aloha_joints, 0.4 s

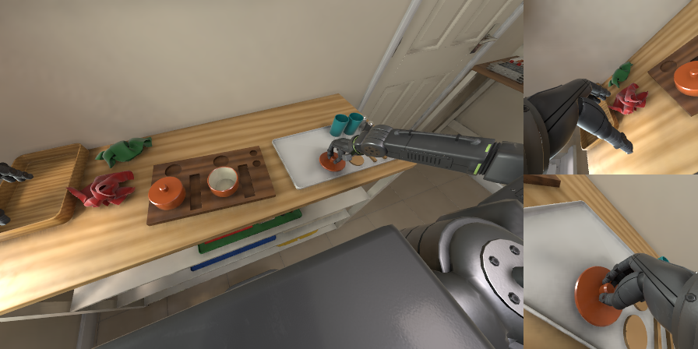R joints 100 92 -127 111 55 -32 38, 437 -436 890, 0 0 -100, 100 1 0, 14, tips 13 24 105, 20 50 106, 5 52 105, -8 35 48, -18 34 43. L joints 1 81 20 126 75 -81 33, 432 370 1111, 0 0 -100, -100 0 0, 81, tips 13 10 103, 18 -89 104, 3 -90 105, -11 -90 102, -24 -88 86. Torso joints 751. Base. Head -20 55. Camera 120 -25 1410, 54 -20 -82, -34 -94 0
[0.019, 1.416, 0.352, 2.199, 1.303, -1.421, 0.576, 1.00, 0.013, 0.010, 0.103, 0.018, -0.089, 0.104, 0.003, -0.090, 0.105, -0.011, -0.090, 0.102, -0.024, -0.088, 0.086, 1.738, 1.609, -2.214, 1.935, 0.964, -0.554, 0.659, 0.18, 0.013, 0.024, 0.105, 0.020, 0.050, 0.106, 0.005, 0.052, 0.105, -0.008, 0.035, 0.048, -0.018, 0.034, 0.043, 0.751, 0.000, 0.000, 0.000, -0.350, 0.961]

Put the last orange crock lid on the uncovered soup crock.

[0.019, 1.414, 0.354, 2.199, 1.303, -1.423, 0.575, 1.00, 0.013, 0.010, 0.103, 0.018, -0.089, 0.104, 0.003, -0.090, 0.105, -0.011, -0.090, 0.102, -0.024, -0.088, 0.086, 1.765, 1.640, -2.163, 1.991, 1.003, -0.638, 0.627, 0.00, 0.014, 0.041, 0.099, 0.018, 0.042, 0.103, 0.005, 0.043, 0.102, -0.008, 0.036, 0.047, -0.018, 0.035, 0.043, 0.751, 0.000, 0.000, 0.000, -0.347, 0.961]
